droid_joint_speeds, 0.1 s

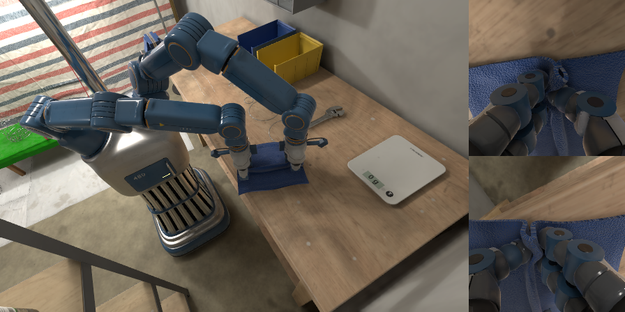R joints -43 86 19 38 -30 74 -92, 429 319 23, -2 6 -100, -88 47 5, 4, tips 0 -27 113, 16 1 115, -15 0 115. L joints 8 47 -36 74 8 56 116, 502 459 25, -3 2 -100, 88 -47 -3, 0, tips 0 12 116, 16 -7 119, -15 -7 119. Torso joints 161. Camera 825 170 642, -58 18 -80, 47 87 -14

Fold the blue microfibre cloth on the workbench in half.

[0.00, 0.00, 0.00, 0.00, 0.00, 0.00, 0.00, 1.00, 0.000, 0.015, 0.006, 0.000, 0.000, 0.000, 0.000, 0.000, 0.000, 0.00, 0.00, 0.00, 0.00, 0.00, 0.00, 0.00, 1.00, 0.000, 0.000, 0.000, 0.000, 0.000, 0.000, 0.000, 0.000, 0.000, 0.000]
